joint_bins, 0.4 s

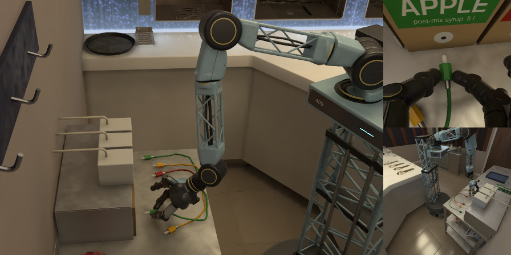R joints 29 73 18 112 30 -52 65, 709 -223 915, 52 -42 -74, -58 -81 5, 14, tips 0 -20 175, 30 94 176, 0 17 177, -30 95 176. Torso joints 810. Base. Camera 1281 846 2105, -45 -69 -56, -85 53 4

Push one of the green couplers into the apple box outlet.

131 128 129 127 125 130 130 0 128 126 129 128 126 129 128 131 130 128 126 129 128 128 128 128
